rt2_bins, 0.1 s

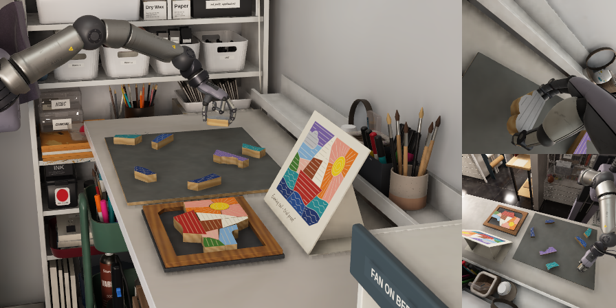R 677 -63 70, 0 1 -100, 89 -46 0, 61, tips 13 2 105, 20 76 105, 6 75 105, -8 34 49. Base. Camera 120 -2096 675, 27 91 -32, 96 -28 0

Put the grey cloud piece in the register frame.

0 120 106 128 129 128 111 108 128 128 128 128 128 128 128 128 128 128 129 127 128 128 128
